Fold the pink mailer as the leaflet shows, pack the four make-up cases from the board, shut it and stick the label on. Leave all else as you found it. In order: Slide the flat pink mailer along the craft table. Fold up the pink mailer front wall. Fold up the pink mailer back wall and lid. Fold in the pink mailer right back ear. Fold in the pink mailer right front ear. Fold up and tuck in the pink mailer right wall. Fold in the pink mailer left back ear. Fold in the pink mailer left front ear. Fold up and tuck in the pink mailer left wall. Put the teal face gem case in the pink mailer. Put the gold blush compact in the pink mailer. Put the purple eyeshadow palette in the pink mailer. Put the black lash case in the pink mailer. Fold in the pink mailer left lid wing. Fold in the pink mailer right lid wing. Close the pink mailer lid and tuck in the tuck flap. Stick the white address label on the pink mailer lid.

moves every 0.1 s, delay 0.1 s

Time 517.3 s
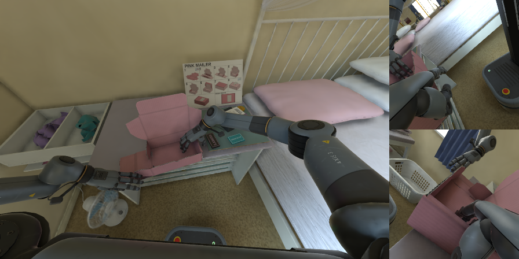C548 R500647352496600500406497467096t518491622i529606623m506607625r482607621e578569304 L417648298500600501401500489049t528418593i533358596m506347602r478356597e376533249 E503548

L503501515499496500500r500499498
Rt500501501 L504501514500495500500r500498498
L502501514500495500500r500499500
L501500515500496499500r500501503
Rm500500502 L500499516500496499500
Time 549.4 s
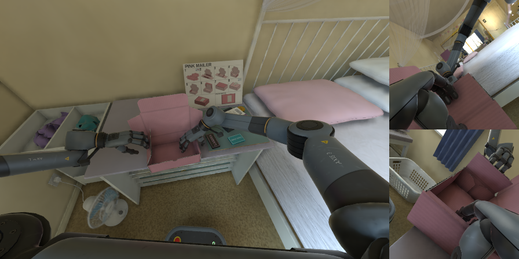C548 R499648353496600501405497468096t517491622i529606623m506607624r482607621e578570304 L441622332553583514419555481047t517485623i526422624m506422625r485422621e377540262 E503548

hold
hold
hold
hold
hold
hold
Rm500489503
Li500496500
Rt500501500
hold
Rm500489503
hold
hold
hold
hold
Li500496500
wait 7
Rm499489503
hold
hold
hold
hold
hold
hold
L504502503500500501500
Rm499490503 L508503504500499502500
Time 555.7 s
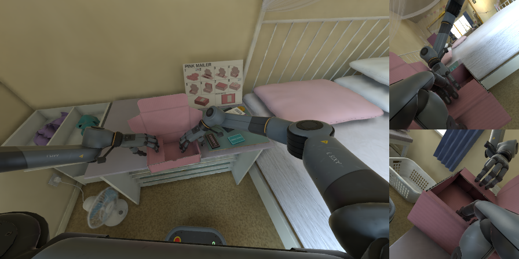C548 R499648353496600501405497468096t517491622i529606623m506607624r482607621e578570304 L448631334534593510409536478047t517485623i526421625m506421625r485422621e378542268 E503548

L501508502499500503500
L501508502499500503500
L501508501499500503500m500501500
Rm499488504 L501508501499500503500
L501508502498500503500
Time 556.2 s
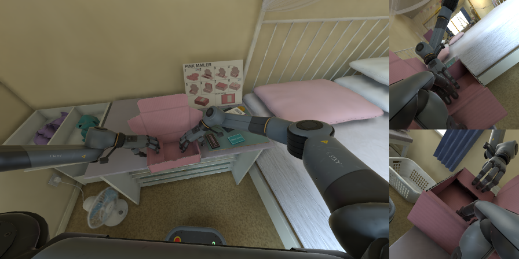C548 R499648353496600501405497468096t517491622i529606623m506607624r482607621e578570304 L448634334529595509407531478047t517485623i526421625m506422624r485422621e379543269 E503548

L501508502498500504500
L501508502499500504500
L500508501499500504500
L499506501499500504500
Rm499488502
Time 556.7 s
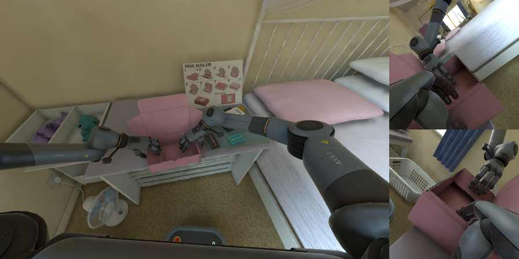C548 R499648353496600501405496468096t518491622i529606623m506607625r482607621e578570304 L448637334523597508406524478047t517485623i526421625m506422624r485422621e379543271 E503548

hold
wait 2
Lm500501500
Lm500501500
Li500501500m500501500
Lm500499500
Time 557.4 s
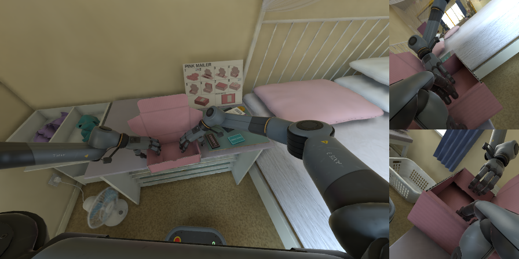C548 R499648353496600501405497468096t518491622i529606623m506607625r482607621e578570304 L448638334522597508405523477047t517485623i526421625m506422624r485422621e380543272 E503548

Lm500499500
Lm500500501
Lm500501500
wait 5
Rt500501500
hold
hold
hold
Rm499488502
hold
hold
hold
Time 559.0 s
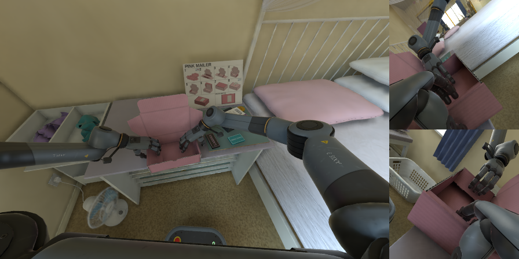C548 R499648353496600501405497468096t517491621i529606623m506607624r482607621e578570304 L448638334522597508405523477047t517485623i526422625m506421625r485422621e380543272 E503548

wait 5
Lm500501500
Rm499487503
Li500502500
hold
hold
hold
hold
Li500501500
Rm499487504
hold
Rm499487504
Rm499487503
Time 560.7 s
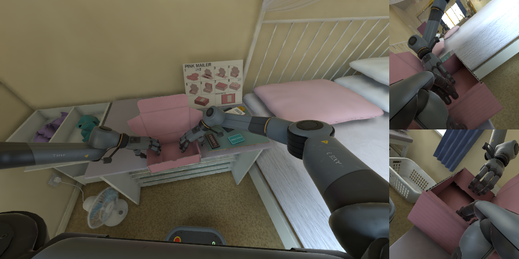C548 R499648353496600501405497468096t517491622i529606623m506607625r482607621e578570304 L448638334522597508405523477047t517485623i526422625m506422625r485422621e380543272 E503548

Rm499487503
hold
Li500500501
Rm499487502
Rm499487502
Rm499487502
Rt501501501 Li500501499
Rm499487503
Rm499487503
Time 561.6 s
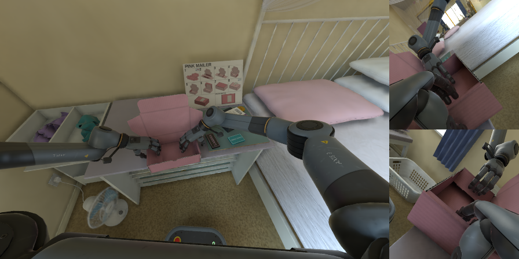C548 R499648353496600501405497468096t517491622i529606623m506607624r482607621e578570304 L448638334522597508405523477047t517485623i526422625m506422625r485422621e380543272 E503548

Rm499487503
Rm499487503
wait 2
Rm499488503
Rm499488503 Lm500500501
Rm499488503 Lm500500501
Rm499488503 Lm500500499
Rm499488503 Lm500500499
Rm499488503
Rm499488503
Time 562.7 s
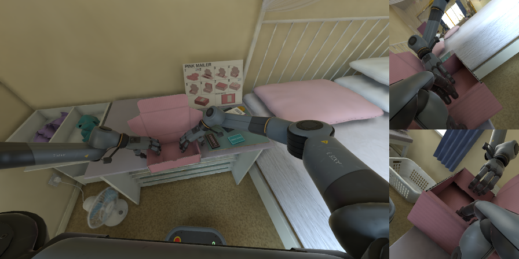C548 R499648353496600501405497468096t518491622i529606623m506607625r482607621e578570304 L448638334522597508405523477047t517485623i526421625m506421624r485422621e380543272 E503548

Rm499488503
Rm499488503
Rm499488503 Lt500498500i500501500r500502500
L500502501499500500500t500495500i500501500r500505500e502497503
L500502501498500500500i500500501m500499500
L499502501498500501500t500496500i500499500r500505500
Rt500501500m499488502 Lt500496500i500500499r500500499
Rm499488502 L498502501i500500499
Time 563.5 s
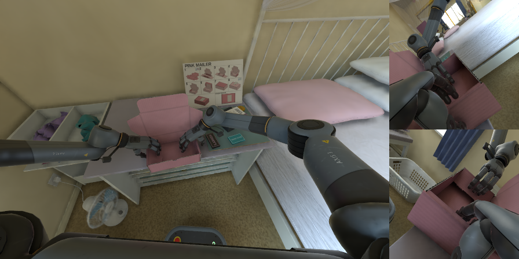C548 R499647353496600501405497468096t518491622i529606623m506607625r482607621e578569304 L448637334521597506405522477043t517480623i526421625m506420624r485425621e380541272 E503548

Rm499488502 L498502501500500501500t500497500
Rm499488503 L498502501499500502500t500495499i500504500m500502500
Rm499488503 L498502501r500501500
Rm499488503 L498503501500500501500i500505500m500503500
Rm499488503 L498503501500500501500
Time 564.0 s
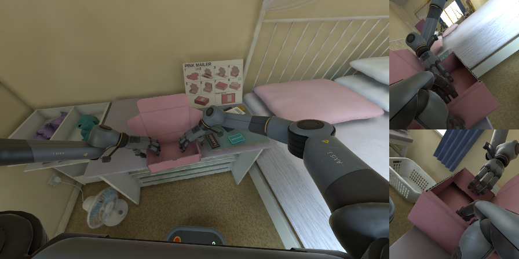C548 R499647353496600501405497468096t517491622i529606623m506607624r482607621e578569304 L447638334520598505405520477039t517476623i526421624m506420624r485423621e380541273 E503548

Rm499488503 L498502501499500502500t500498500
Rm499488503 Li500504500m500502500
L498502501t500498500
Rm499487503 L498502501500500501500i500505500m500503500
Rm499487503 L498502501t500498500
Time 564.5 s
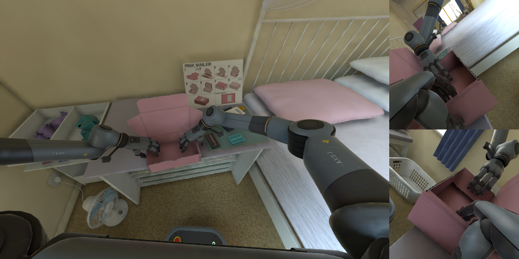C548 R499647353497600501405497468096t517491622i529606623m506607624r482607621e578569304 L447638334518598505404518477035t517473623i526422625m506421625r485423621e380540273 E503548

Rm499487503 L498502501499500501500
Rm499487503 L497502501499500502500i500505499m500503499
Rm499487503 Lt500498499m500503499
Rm499487503 L498502501i500505499m500503499
Rm499487503 L500501501t500499500
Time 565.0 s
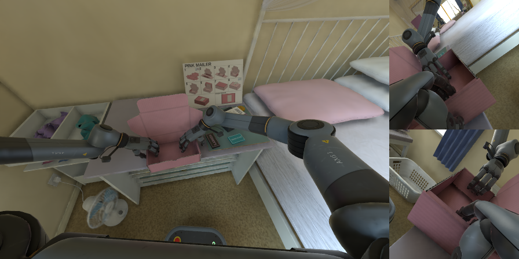C548 R499647353496600501405497468096t517491622i529606623m506607624r482607621e578569304 L446639333515599504404516477031t517471622i526424625m506423624r485424621e381540273 E503548

Rm499487503
Rm499487503
Rm499487503 Li500504500m500502500
Rm499487503
Rm499487503 Lt500499500
Rm499487503 Li500505500m500503500
Rm499487503
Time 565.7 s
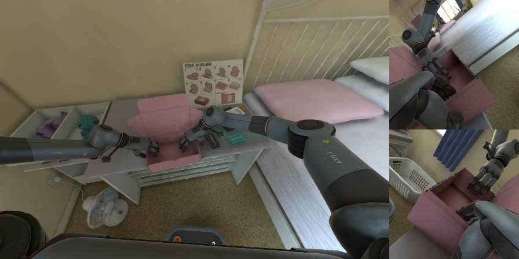C548 R499647353496600501405497468096t517491622i529606623m506607624r482607621e578569304 L446639333515599504404516477029t517470623i526425625m506424624r485424621e381540273 E503548

Rm499487503 Lt500498499
Rm499487503 Lt500497499i500506499m500503499
Rm499487503 Lt500495499m500503499r500501500
Rm499487503 Li500506499m500503499
Lt501494499i500507499m500503500
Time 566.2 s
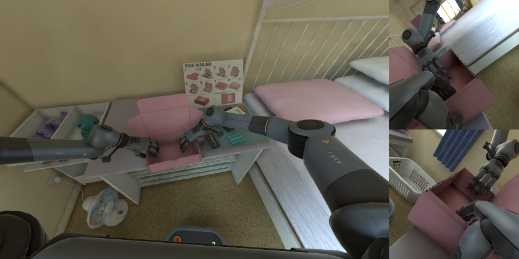C548 R499647353496600501405497468096t517491622i529606623m506607624r482607621e578569304 L446639333515599504404516477026t517469622i526427625m506426624r485424621e381540273 E503548

Rt501502501m499488503 Lt501493499m500504500r500501500
Rm499488503 L500500502t501492498i499508498
Rm499488503 Lt501491497i499508498m500504499r500502500
Rm499488503 Lt501489497i499508498m500504499
Rt500501500m499488503 Lt501489497m500504499
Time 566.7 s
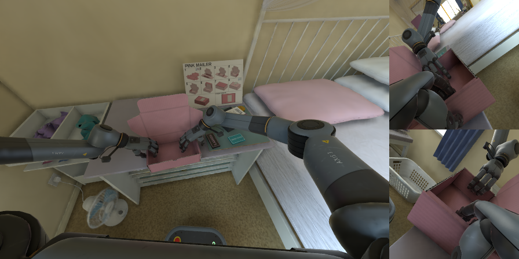C548 R499647353496600501405497468096t518491622i529606623m506607625r482607621e579569304 L446639333515599504404516477020t517467622i526431624m506430624r485426621e381540273 E503548

Rm499488503 Lt501488496i499507498r500502500
Rm499488503 Lt501487496i499508499m500503499
Rm499488503 Lt501486495m500503499r500502500
Rm499488503 Lt502485495i499508498m500504499r500502500
Rm499488503 Lt502483494i499509497m500504499r500502500
Rm499488503 Lt502482493i499510497m500504499r500502500
Rm499489503 Lt502481493m500504499r500502500
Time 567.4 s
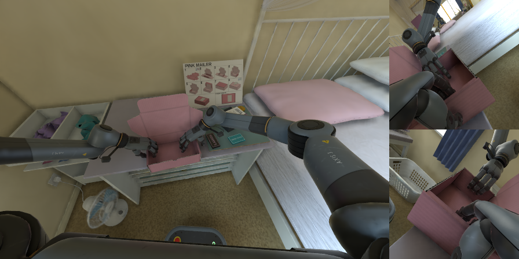C548 R499647353496600501405497468096t518491622i529606623m506607625r482607621e579569304 L446639333515599504404516477016t517465622i525433624m506432624r485431621e381540273 E503548

Rm499489503 Lt502480492i499511497r500503500
Rm499489503 Lt502479492m500505499
Rm499489503 Lt503478491i499512496m500506498r500503500
Rm499489503 Lt503477491i499513497
Rm499489503 Lt503476490i499513496r500503499
Rm499489503
Rm499489503 Lt503474489i499514496m500506498r500503499
Rm499489503 Lt503473488i499515496m500507498
Rm499489503
Rm499489503 Lt504471487i499516495r500503499
Rm499489502
Rm499489502 Lt504470485i499517494m500507497
Rm499489502 Lt505469485m500508497r500504499
Rm499489503 Lt505468484i499518494
Rm499490503
Rm499490503 Lt505467483i499519493m500509497
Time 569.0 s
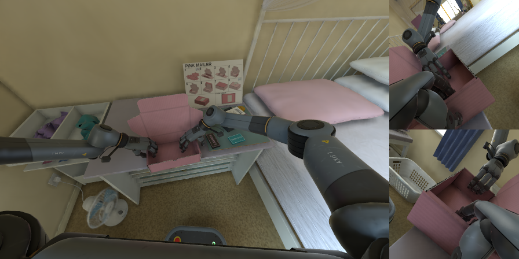C548 R499647353496600501405497468096t517491622i529606623m506607624r482607621e579569304 L446639333515599504404516477015t517465622i525434624m506433624r486433620e381540273 E503548

Rm499490503
Rm499490503
Rm499490503
Rm499490503
Rm499490503
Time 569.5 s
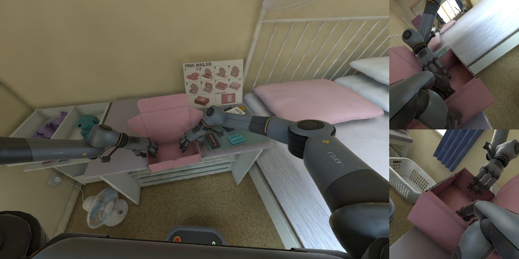C548 R499647353496600501405497468096t517491622i529606623m506607625r482607621e579569304 L446639333515599504404516477014t517465622i525434624m506433624r486434620e381540273 E503548

Rm499490503
Rm499490503
Rm499490503
hold
Rm499490502
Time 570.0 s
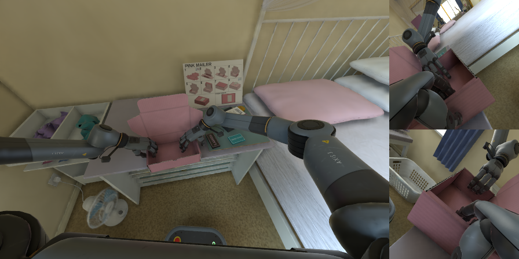C548 R499647353496600501405497468096t517491622i529606623m506607625r482607621e579569304 L446639333515599504404516477014t517465622i525434624m506433624r486434620e381540273 E503548

Rm499490502
Rm499490502
Rm499490503
Rm499490503
Rm499490503
Rm499490503
Rm499490503
Rm499490503
Rm499490503
Rm499490503
Rm499490503
